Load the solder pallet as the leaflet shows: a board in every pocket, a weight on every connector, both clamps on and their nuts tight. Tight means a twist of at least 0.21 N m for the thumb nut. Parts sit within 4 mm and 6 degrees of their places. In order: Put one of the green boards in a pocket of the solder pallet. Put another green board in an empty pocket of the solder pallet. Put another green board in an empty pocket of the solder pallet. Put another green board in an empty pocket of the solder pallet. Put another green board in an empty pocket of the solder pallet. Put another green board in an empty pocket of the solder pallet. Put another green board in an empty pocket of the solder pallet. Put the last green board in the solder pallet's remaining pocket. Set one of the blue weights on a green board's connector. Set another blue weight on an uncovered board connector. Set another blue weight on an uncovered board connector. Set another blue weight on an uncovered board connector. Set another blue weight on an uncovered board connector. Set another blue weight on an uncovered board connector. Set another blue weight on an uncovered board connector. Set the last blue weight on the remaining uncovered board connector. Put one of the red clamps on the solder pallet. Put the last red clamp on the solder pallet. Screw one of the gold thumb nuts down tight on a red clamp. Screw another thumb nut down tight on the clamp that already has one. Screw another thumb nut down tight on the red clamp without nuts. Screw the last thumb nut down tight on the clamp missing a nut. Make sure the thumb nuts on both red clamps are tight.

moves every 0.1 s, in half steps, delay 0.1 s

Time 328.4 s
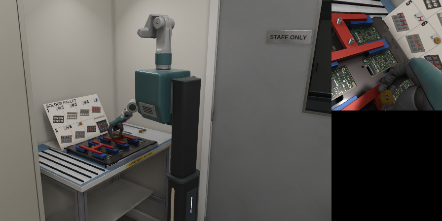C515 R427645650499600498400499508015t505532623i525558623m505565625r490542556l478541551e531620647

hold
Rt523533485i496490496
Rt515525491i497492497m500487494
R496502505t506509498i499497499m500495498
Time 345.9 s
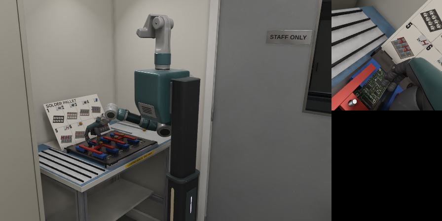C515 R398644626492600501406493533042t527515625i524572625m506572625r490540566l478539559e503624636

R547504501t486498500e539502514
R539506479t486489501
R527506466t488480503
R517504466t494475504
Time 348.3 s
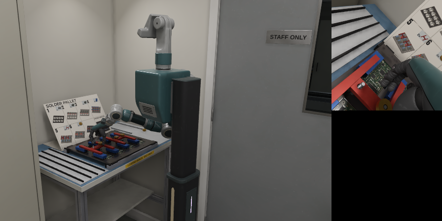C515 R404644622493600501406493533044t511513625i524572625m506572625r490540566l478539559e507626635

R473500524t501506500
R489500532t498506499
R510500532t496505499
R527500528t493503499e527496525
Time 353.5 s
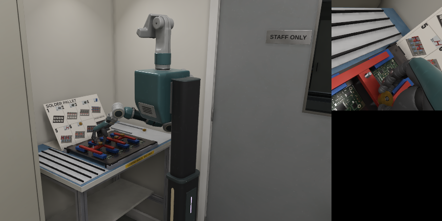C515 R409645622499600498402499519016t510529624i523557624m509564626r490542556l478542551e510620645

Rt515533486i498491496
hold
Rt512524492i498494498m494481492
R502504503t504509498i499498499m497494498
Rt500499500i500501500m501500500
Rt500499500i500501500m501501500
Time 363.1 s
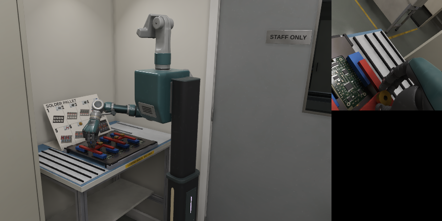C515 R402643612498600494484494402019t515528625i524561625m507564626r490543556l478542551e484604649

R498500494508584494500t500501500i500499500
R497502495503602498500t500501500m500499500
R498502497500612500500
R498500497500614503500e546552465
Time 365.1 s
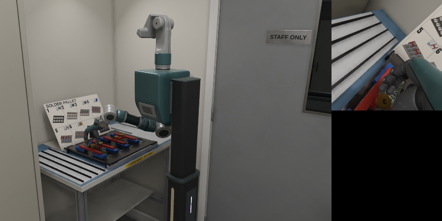C515 R399643612494600501406494533029t514520625i524563625m506565626r490540564l479539558e500624633

R460500489i500508500r500500501l500500501
R459500504t503505499r500500502
R472500522t501508499l500500501
R488500535t499508499
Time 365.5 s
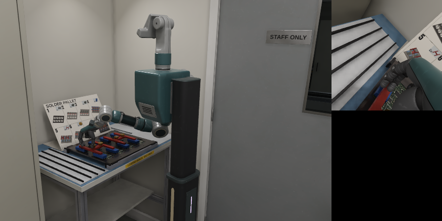C515 R392643611493600501406493533042t517514625i524571625m506572626r490540565l479539559e494623631

R510500535t497507499
R528500529t495503500
R538502512t494498501
R543504494t494494501
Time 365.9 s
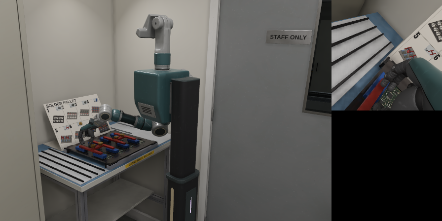C515 R392643617493600501406493534029t519528623i524572625m506572626r490540566l479539559e496622634

R533504474t496489502
R520504459t499485502
R495504455t503485502
R475502461t508490502
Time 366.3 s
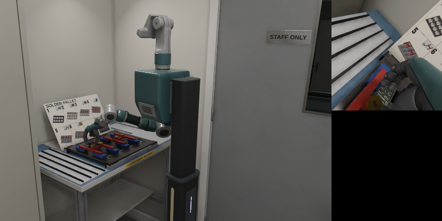C515 R399643615493600502406492534033t506524623i524572625m506572626r490540566l479539559e500624633

R463502482t510497501e468490493
R462502505t509503501
R473500524t505505500
R490498534t501506500
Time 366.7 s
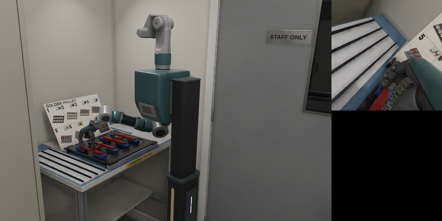C515 R392644611493600502406493533045t517512625i524572625m506572626r490540566l479539559e494623631

R510500532t498506500
R527500528t494505500
R539502514
R545506498t490494500
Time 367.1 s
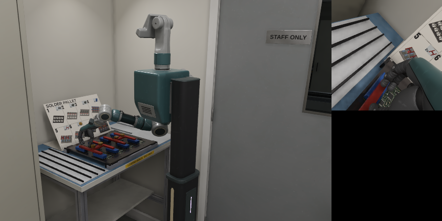C515 R392643617492600501406492534031t525526624i524572625m506572626r490540566l479539559e496622633

R537506476t488487501
R526506460t490479503
R504504453t496474504
R484508457t502472504
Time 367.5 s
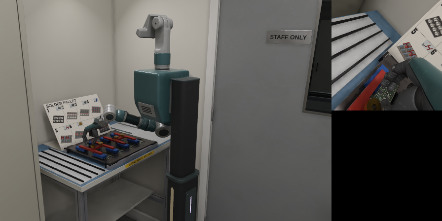C515 R398643616492600502406492534021t507536620i524572625m506572626r490540566l479539559e500624633

R469512473t510476504
R464516494t516485503
R473516517t519493503
R488516528t520503503
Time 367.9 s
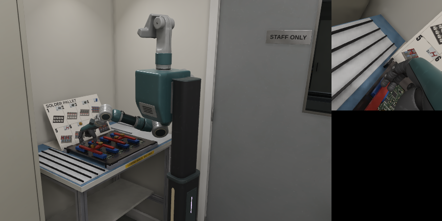C515 R393642612493600502406493533052t500505623i524572625m506572626r490540566l479539559e493623630

R506518530t520512502e523500523
R522518524t516519501
R533520509t510524500
R539520492t505525499
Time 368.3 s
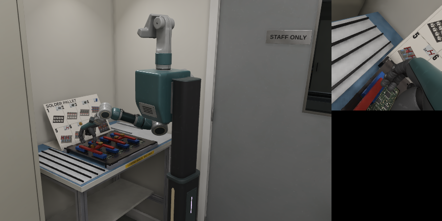C515 R393641617494600501406494533057t521500624i524572625m506572626r490540566l479539559e495621634

R529520475t503523499
R516520467t500517499
R505518472t499512499
R500518483t500508500
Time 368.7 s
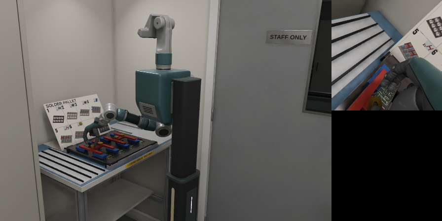C515 R399642615494600501406494533034t520523624i524572625m506572626r490540566l479539559e499624634

Rt502506500
Rt503504500
R497518492t504503500
R488518484t505502500
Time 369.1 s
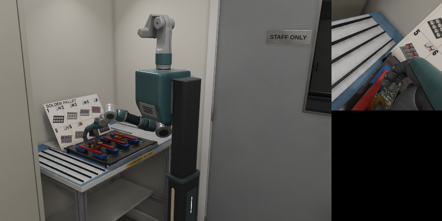C515 R399642613493600501406493533032t514525624i524572625m506572626r490540566l479539559e499624633

R475516476t506501500
R463518482
R460518496t513506501
R468518513t517512501
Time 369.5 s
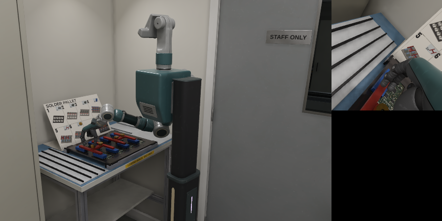C515 R395642612494600502406494533043t506514624i524572625m506572626r490540566l479539559e495623631

R480518527t519520500
R499518530t519528499
R515518528t515534498
R528520512t510538496
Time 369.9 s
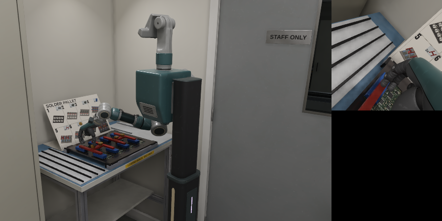C515 R393641616495600501406495533057t517500625i524572625m506572626r490540566l479539559e493622633

R531520495t505538494
R522520479t502534493
R508520470t501528493
R487518465t499523494e500506486
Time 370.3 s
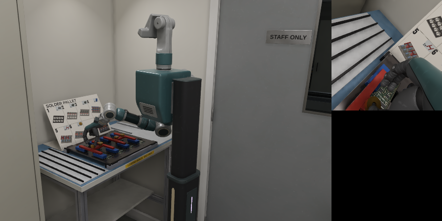C515 R399642615494600501406495533035t523522624i524572625m506572626r490540566l479539559e499624633

R470518468t501519495
R457518481t505518496
R454518501t508518496
R464514525t502511498
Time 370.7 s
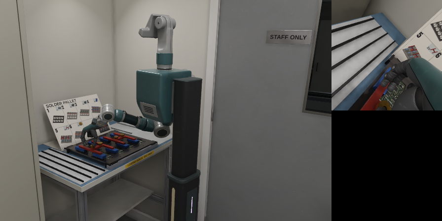C515 R396642610494600501406494533029t518528623i524572625m506572626r490540566l479539559e495623630

R490500534t497488503
R515498531t495482504
R528498522t496484503
R536500506
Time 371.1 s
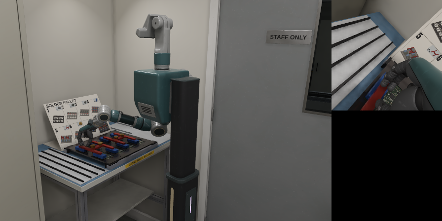C515 R391644617493600501406493533027t517530623i524572625m506572626r490540566l479539559e495622633

R539504489t498490502
R531504468t499487502
R518504456t502486502
R494502453t505489501
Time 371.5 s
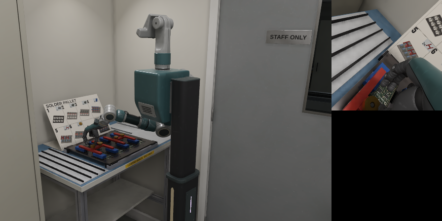C515 R398644617493600502406493534031t511526624i524572625m506572626r490540566l479539559e501624634

R473500465t506495501
R464502487t502502500
R464500508t500505500
R475498523t499506499e483486514
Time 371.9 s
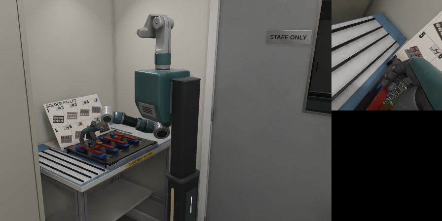C515 R394644610493600501406493533042t516515625i524572625m506572626r490540566l479539559e496624629

R489500532t498506499
R510500535t495507499
R529502531t492504500
R541504513t491498500
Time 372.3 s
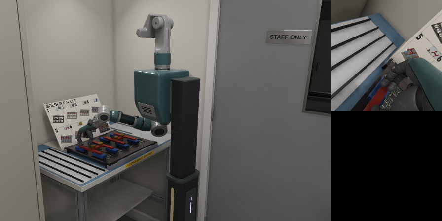C515 R391644615493600501406493534031t521526624i524572625m506572626r490540566l479539559e494622632

R544504493t492493501
R534504471t496489502
R518504460t500487502
R507502468t503489502
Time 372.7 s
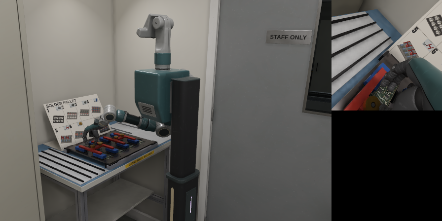C515 R398644617493600502406493534030t509528623i524572625m506572626r490540566l479539559e501624634

Rt506494501
Rt506498500
Rt503503500
Rt502504500
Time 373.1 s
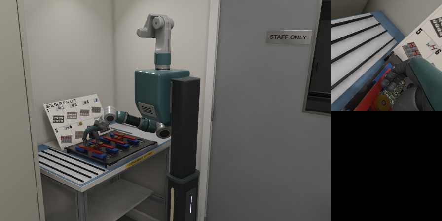C515 R399644613493600501406493533040t513517625i524572625m506572626r490540566l479539559e501625632

Rt501504500
R502500496t501504500
hold
Rt501504499
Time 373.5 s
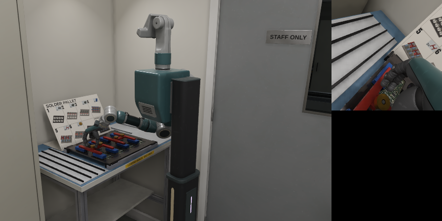C515 R399644613493600501406493533038t515519625i524572625m506572626r490540566l479539559e501625632

hold
hold
R486498488
R471496479
R459496487t501505499
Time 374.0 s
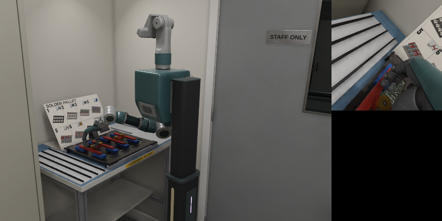C515 R398645612493600501406493533039t514518624i524572625m506572626r490540566l479539559e500625631

R459498504t501507499
R471498525t500508499
R487500536t498507500
R508500536
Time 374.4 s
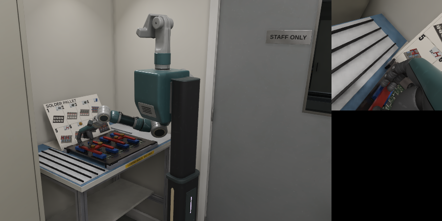C515 R390644613493600501406493533033t519524624i524572625m506572626r490540566l479539559e494623630

R527500528t497500500
R537500508t497497500
R539500489t497494501e530508511
R529502472t499491502
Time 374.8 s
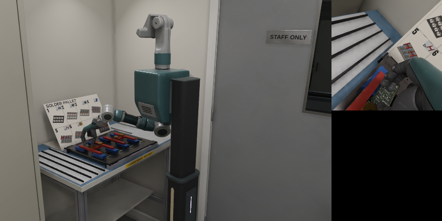C515 R396644618493600501406493534026t513531622i524572625m506572626r490540566l479539559e498623633

R516502460t502488502
R493502456t504489502
R473500462t508493501
R462500481t508499500
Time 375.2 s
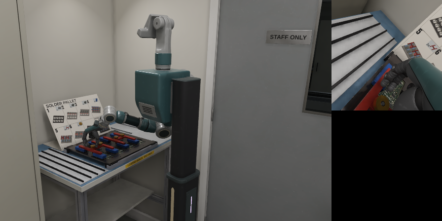C515 R398645612493600501406493533042t510516625i524572625m506572626r490540566l479539559e500625632

R458498503t507504500
R469498522t505508500
R481498535t506517500
R501498539t502524499
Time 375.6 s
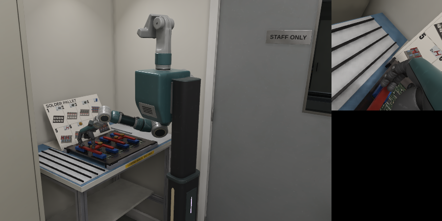C515 R391644613493600501406494533053t521504625i524572625m506572626r490540566l479539559e494623630

R521500534501494502500t494520498
R534500517501454502500t490512498
R540502494500414500500t490503499
R543502474502394499500t491493502
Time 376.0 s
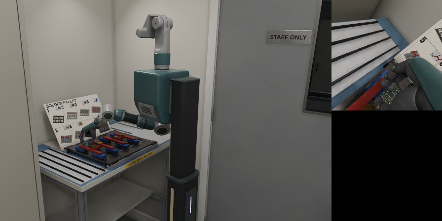C515 R394644618492600500401492512021t520536621i524572625m506572626r490540566l479539559e499622637

R538502461500386497500t495488503
R529504468501386492500t499483504
R510498483505388489500t503488502
R498496497505388494500t503494501e417446507
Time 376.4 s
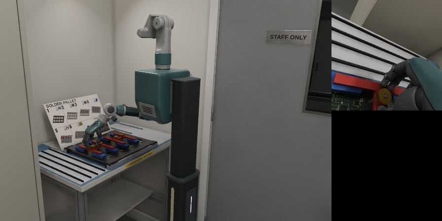C515 R402645612497600498424497435033t512524624i524572625m506572626r490540566l479539559e500610653

R497496500500394497500t503498500
R500496497499432498500t502501500
hold
R503498498500496500500
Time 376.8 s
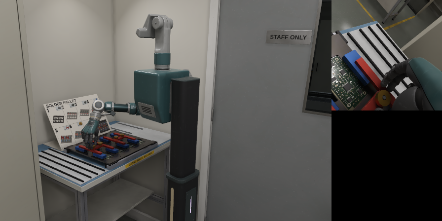C515 R401644612500600500475500403036t515521624i524572625m506572626r490540566l479539559e485601653

hold
hold
hold
hold
hold
